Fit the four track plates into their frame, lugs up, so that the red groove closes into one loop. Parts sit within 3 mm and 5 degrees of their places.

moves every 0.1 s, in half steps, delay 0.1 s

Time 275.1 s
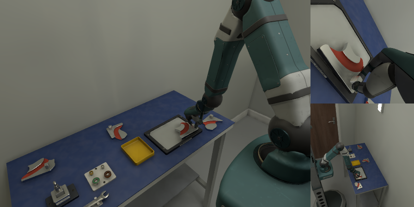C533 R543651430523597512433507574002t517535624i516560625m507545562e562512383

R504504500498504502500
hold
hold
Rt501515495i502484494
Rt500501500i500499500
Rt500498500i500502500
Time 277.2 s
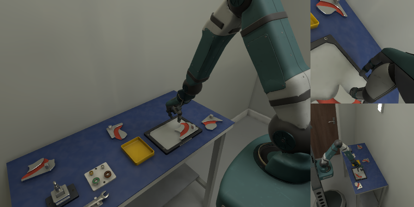C533 R516640432514599500434509575019t515523624i516571625m506544574e555509375

R378494506487506509500
R378496506487508507500
R378498506487508507500
R380498506487510507500
R382500506487510507500
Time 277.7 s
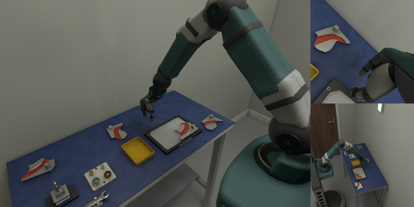C533 R484639433507599486438515577019t515523624i516571625m506544574e541517377

R382504506488512505500
R382506508488512505500
R382508508488514505500
R392514507488514505500
R410524505490512503500
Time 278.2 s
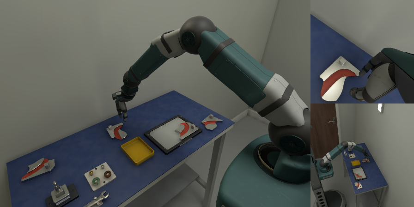C533 R455640435501597474445522580019t515523624i516571625m506544574e526534380

R438526504494508503500
R472522501
R494514501
hold
hold
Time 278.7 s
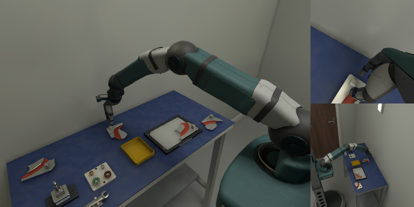C533 R437645435497595468451526583019t515523624i516571625m506544574e518548382

hold
R500514500t500504500i500496500
R500528500
R498534500t500504500i500496500
R498530500t500504500i500496500
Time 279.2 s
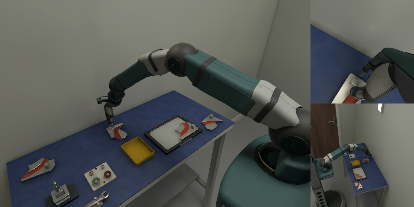C533 R437648435497595468451526583015t515526624i516568625m506544574e518550382

R500518500i500496500
R502510500t500504500i500496500
Rt500503500i500496500
Rt500504500i500496500
R500500500t499504500i500496500
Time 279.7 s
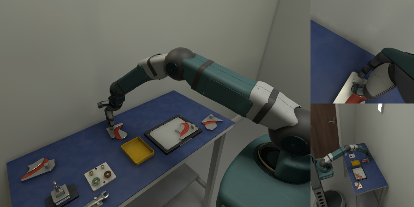C533 R437653435497595468450526583007t516531624i516562625m506544574e517553383

Rt499504500i500495500
Rt500502499i500497499
Rt501510496i502489496m500499498
Rt502518494i503483493m500500497
Rt502520493i503481492m500500497
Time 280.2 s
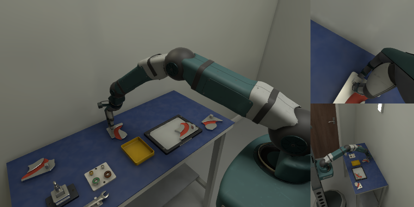C533 R437653435497595469450526583002t515534624i516559625m507544573e517553383

Rm500500497
Rm500500497
R500498500m500500497
R500494500m500500497
R500482500
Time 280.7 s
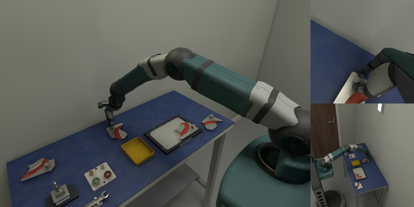C533 R437653435497595469450526583001t515535624i516558625m507544568e517553383

R502472504498504500500m500500497
R505470512488524499500
R512472523478544498500t503520493m500500497
R519484530472560497500
R525494532469570495500
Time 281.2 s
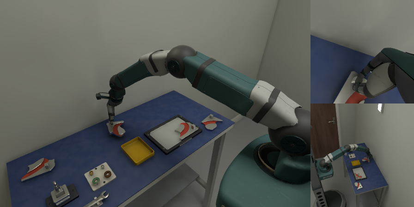C533 R438647438491592462465533588001t514535624i516558625m507544565e518551384

R529500531469574493500
R527506526473570491500
R515522507483544494500
R501536488
R494532482
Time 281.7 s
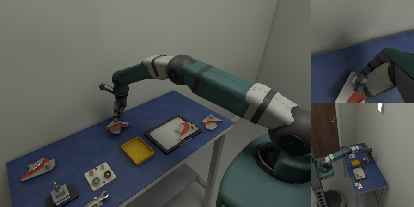C533 R443650443469582452521555581001t514535624i516558625m507544563e519560389

R495516488
R500506496500498500500
R500504498t504520492m500501499
hold
hold
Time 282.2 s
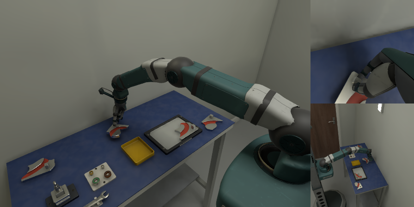C533 R442653441470582452520555581002t515534624i516557624m507545563e518562388

R500504498t503516495i502487496
Rt501506499i501496499
Rt500499500i500501500
R500502498t500498500i500504500
Rt500497499i499506500
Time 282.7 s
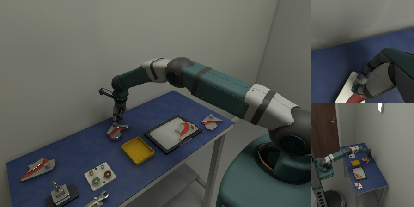C533 R442653441470582452520555581007t514530625i516557624m507545563e518562388

Rt501491499i499515501m500501503
Rt501490499i499517501m500500505
Rt501494500i499519501m499498508
Ri499518501m499500506
R500506502t500501500i498518501m500499505
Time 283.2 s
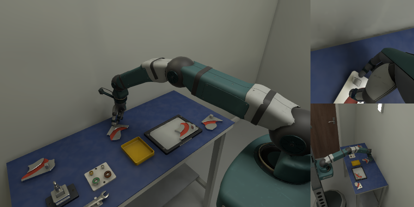C533 R442652441470582452520555581020t515520624i516567623m506544569e518561388

Ri498518502m500500502
Ri498518502m500500502
R502506500i498518502m500500502
R502496500i498519502
R500482502500498500500
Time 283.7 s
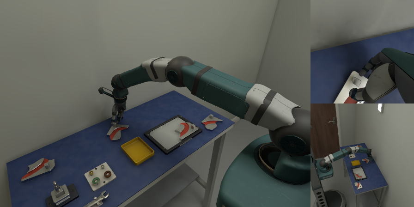C533 R442652441470582452520555581021t515521624i516571624m506544574e518561388

R498460502506482501500i500502500
R498446498512460503500i501488500
R494462497522436504500i501487500
R492486497530418503500
R491496495536412500500
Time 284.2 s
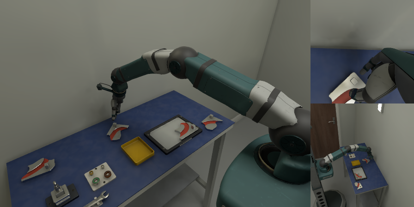C533 R442643441485588454487544589023t515521624i515575626m506544574e520553386

R493496493540412500500
R495496490542412498500
R495500490546414494500
R495500490548416493500
R499500488549420491500
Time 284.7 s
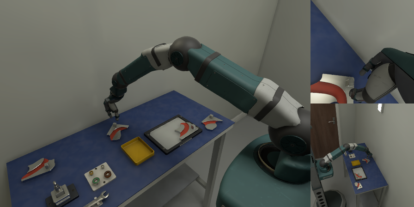C533 R442643441512599492421514560022t515521624i515573626m506544574e520545383

R501502488547430491500
R499508490539444492500
R499512494523468494500
R500516498
R502512502
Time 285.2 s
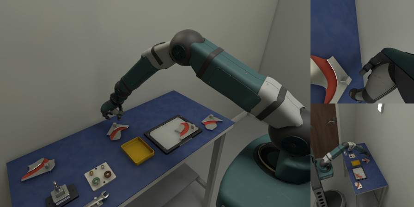C533 R441644440513594532402507519022t515521624i515573626m506544574e521539379

hold
hold
R500498498
R498500498t500503500i500494500
R498514498498502500500
R500526498t500503500i500494499
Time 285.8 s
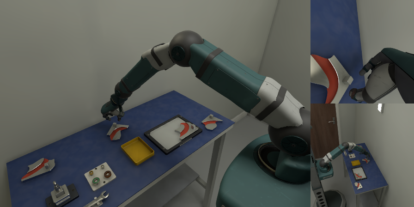C533 R442646440513594532402507519021t515522624i515572626m506544574e520540379

R500530498t500504500i500494499
R500528498i500495500
R500520498t500504500
R500510500t500504500i500496500
R500504500t499504500i500495500
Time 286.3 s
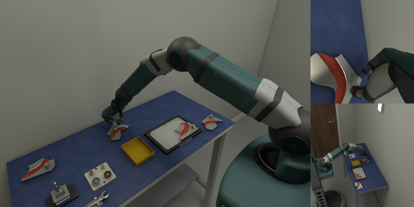C533 R441652440513594530402507520012t515527624i515564625m506544574e519545380

Rt500504500i500497500
Rt500504500i500501500
Rt500504500
Rt500504499i501493498
Rt501516494i503481493m500500497
Rt503526488i505471487
Rt504530486i506470485m500500497
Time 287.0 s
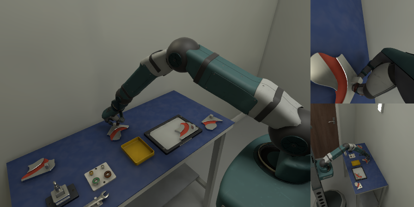C533 R441653440513594531402507520003t515533624i516559625m506544572e519545380

Rm500500497
Rt503529487i505471486m500500497
R500496500m500500497
R500494500m500500497
R500484500
R502472500m500500497
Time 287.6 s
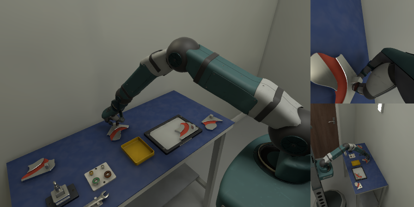C533 R441653439513594531402507520003t515534624i516558625m506544568e519545380

R510454495501492492500
R521438488502482484500m500500497
R536446478505468473500
R547464469506456463500
R553480465504450459500
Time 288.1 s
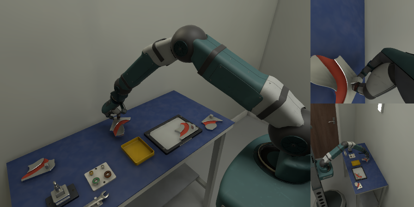C533 R446641437519592536402517507003t516534624i516558625m507544564e522535377

R555488464502448462500
R557494466500446462500
R557498466498444462500
R557500464496442464500
R559498464495442466500
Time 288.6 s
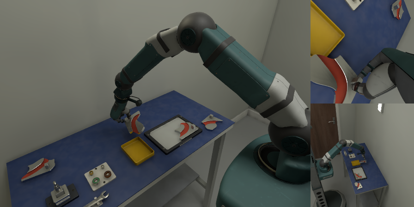C533 R461638428528582551422550463003t516534624i516559625m507544563e526528374

R561498466491442469500
R563498468489442469500
R563498468485442471500
R563498468483442473500
R563498470480442476500
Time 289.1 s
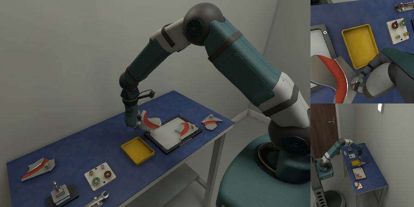C533 R477637419519579558469561427002t516534624i516559625m507544563e529523371

R563498470478442478500
R563500470474444480500
R563500468472444481500
R563502468468446483500
R561504470466448485500
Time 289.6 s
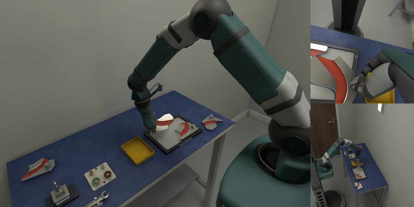C533 R494637411505588547524545414002t516534624i516559625m507544563e533519371

R558506472465452489500
R552506473467460493500
R536508480477472494500
R519508486486484497500
R507506491
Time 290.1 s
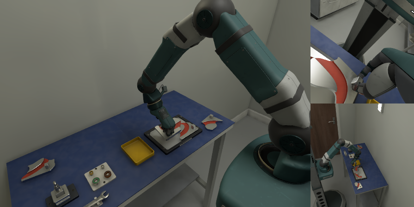C533 R508639404498598521560518422002t516534624i516559625m507544563e535519373

hold
R498500498500500498500
R498498498
hold
hold
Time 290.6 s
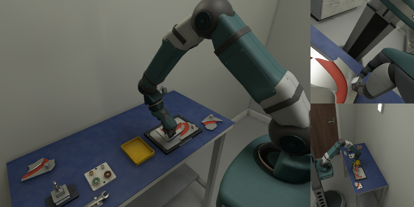C533 R509641403499598518563515423002t516534624i516559625m507544563e534520374

hold
Ri506470485m500501499
hold
hold
R493504495500498500500
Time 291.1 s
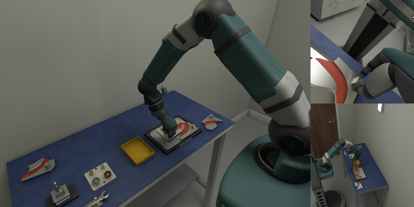C533 R509640403499598518563515423003t516534624i516559625m507545563e534520374

R491512491500496500500
R493522493500496500500
R498528496
R500528498
R498526500
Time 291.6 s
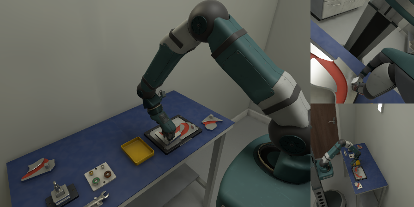C533 R508645402498598517564514425003t516534624i516559625m507545562e532523375

R498518498
R500510498
R504504496
R505500491
R501498490
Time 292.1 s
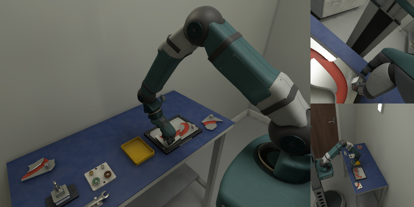C533 R508650402498598517564514425003t516534624i516559625m507545562e530525376

R495498492502500498500
R493498493
R495500494
R498502498498500496500
R500504502495500494500t503528488
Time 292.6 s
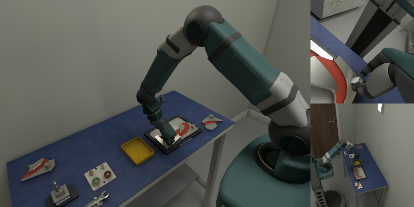C533 R508650401499598518564515425003t516534624i516558625m507545562e530525375

R501508506495500494500
R503508506493500495500
R502508504493500495500
R500508502495500494500
hold
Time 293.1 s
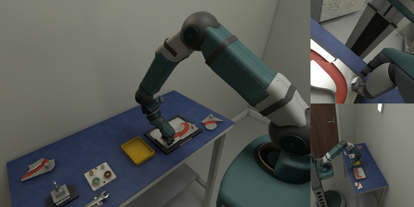C533 R508651402504599513565507424003t516533624i516557625m507545562e528529378

R498504498t501530487
hold
hold
R498504498t500516495i503485494
Rt501500500i500499500
Rt500498500i500502500
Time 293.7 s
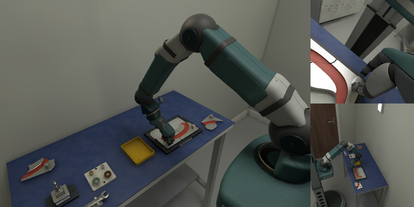C533 R508651402505599512565506424003t517533624i516557625m507545562e528530379

Rt500496500i499504500
Rt499491500i499511500m500500502
Rt498489500i499514500m500497504
Rt499493500i500509500m500499505
Rt499498500m500498508
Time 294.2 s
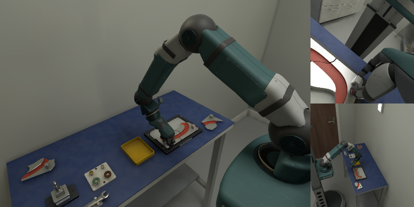C533 R508652402505599512565506424018t516523624i515569625m507544564e527530379

Rm500500506
Rm500500505
R502492500m500501503
R502480500
R509468505506508501500
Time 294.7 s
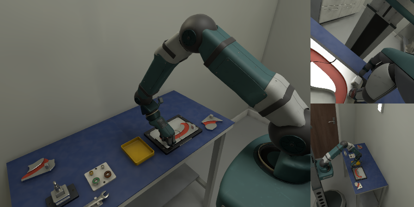C533 R508651402505599512565506424022t515521624i515572625m507543573e528530378

R522458516518524502500
R539462526529542505500
R549474533537554508500
R552486537539562510500
R552492537537568510500
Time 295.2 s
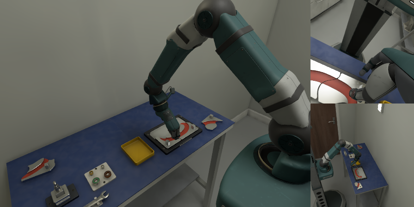C533 R516642408507595530541525412022t515521624i516572625m507544574e538519376

R552494537535570511500
R552494539535570513500
R550494539534570515500
R550496539532570517500
R550496541530570519500
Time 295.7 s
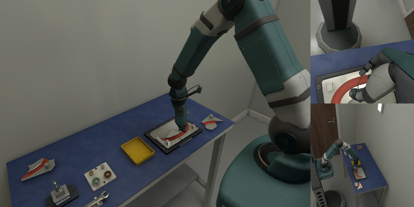C533 R531640420524583551478555420022t515521624i516572625m507544574e552510375

R550496543528570519500
R550498543528570521500
R552500543528570523500
R555498545527568526500
R555498547527568528500
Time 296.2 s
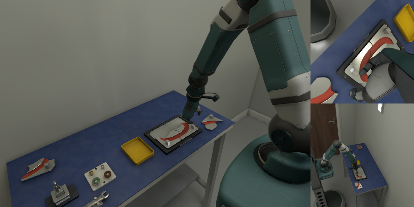C533 R545639431543576549427561470022t515521624i516572625m507544574e562506375

R557502547527568530500
R559504546527566531500
R559504546529564533500
R561506544530562535500
R556512541528556535500
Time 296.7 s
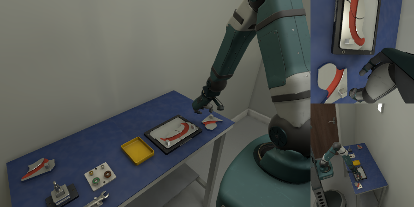C533 R560640444548579538414535536022t515521624i516572625m507544574e570507379

R550522535523548532500
R535524525516532521500
R517522512509512509500
R506516501
hold
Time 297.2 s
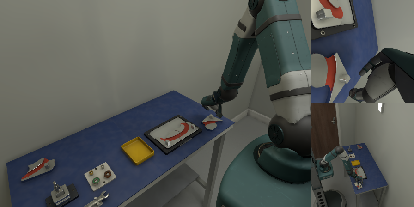C533 R570645451542583536428507569022t515521624i516572625m507544574e574513388

hold
R500500500500500500500
hold
R500508502t500505500i500495500
R498522502500498498500
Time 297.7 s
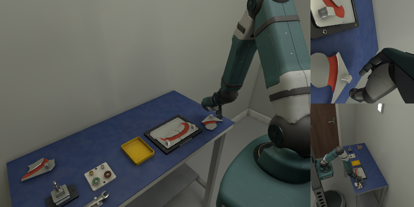C533 R570646451543583536428507569021t515521624i516572625m507544574e574514389

R498530502t500505500i500495500
R498530502t500504500i500495500
R500524502502500500500t500504500i500495500
R500516500t500504500i500495500
Rt500504500i500495500
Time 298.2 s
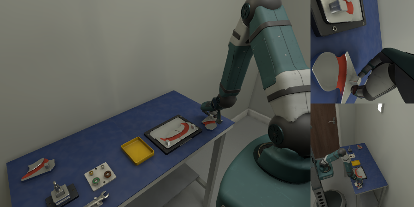C533 R570653452543583537428507569010t515529624i516564625m507544574e574519394

Rt499504500i500495500
Rt499504500
Rt500501500i500498500
Rt501512496i502487495m500500499
Rt503523491i505476490m500500497
R502500500t504531486i506469484
R500500500m500500497
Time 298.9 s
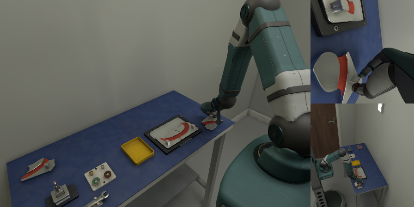C533 R570653452543582537428507569003t515533624i516559625m507544573e573520395

Rm500500497
R500498500i506470485m500500497
R500492500t503530486m500500497
R500482500
R494464499498500500500m500500497
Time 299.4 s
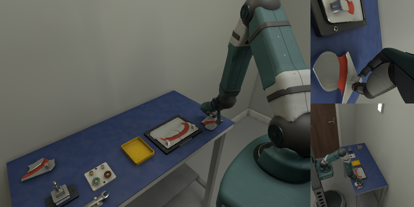C533 R570653452543583537428507569002t516534624i516559625m507544568e573519394

R484442500494500505500
R462436502487504509500m500500497
R434448500479506514500
R414468502473508517500
R404484503472510517500i506469484m500501498
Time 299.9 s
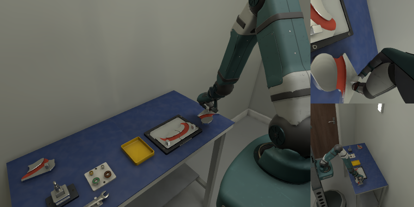C533 R562640451538588528429508570002t516534624i516559625m507544564e572510383

R402494502469512515500
R400500502469512513500
R401502500471512509500
R409504499475512507500
R428506499480512504500
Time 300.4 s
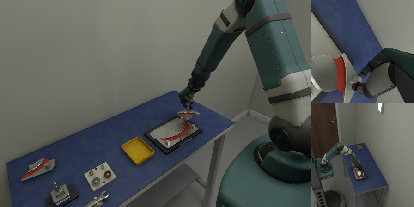C533 R539639451529596502434518573003t516534624i516559625m507545562e562512383

R452508499488508503500
R472506499494504503500
hold
hold
hold
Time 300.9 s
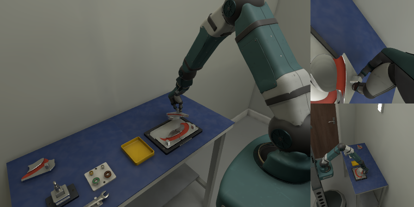C533 R525641451526596487439526575003t516534624i516559625m507545562e557516386

R498498498498500500500
hold
hold
R503504508502500502500
R503512514504498502500
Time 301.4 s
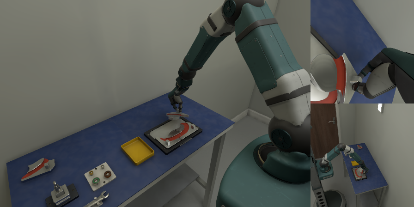C533 R525640450526596487439527574003t516534624i516559625m507545562e557516386

R503520510
R500524504
R498524500
R498522498
R498516498
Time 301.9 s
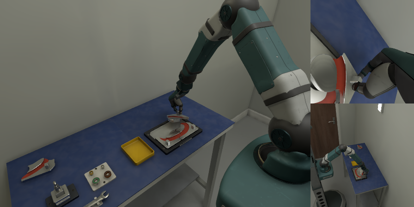C533 R526646453526596489438525574003t516534624i516559625m507545562e556519389

R498510500
R496504504
R495500507
R496498504
R500498504500500500500
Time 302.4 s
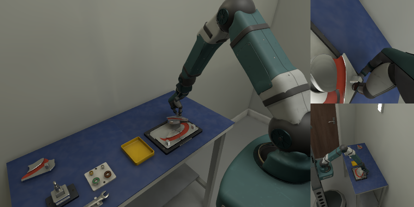C533 R525649453526596489438525575003t516534624i516559625m507545562e555521391

R502498504
R502500504502500502500
R502502498508500503500
R501506492515498507500
R499510490519498508500
